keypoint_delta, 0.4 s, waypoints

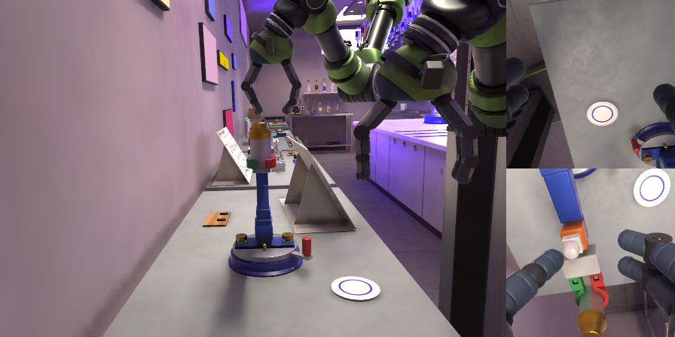R 40 15 798, -1 100 -1, 99 1 -14, 42, tips 0 -30 145, 12 29 146, -12 29 147. L 199 95 471, 0 100 0, -97 0 25, 99, tips 0 59 145, 12 -57 147, -12 -57 147. Base. Camera 415, -1 18 98, 100 4 0

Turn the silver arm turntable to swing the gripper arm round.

R561558522499500514501500486t500500500i500500500m500500500 L501500500495499502504499500t500500500i500500500m500500500 B500500500
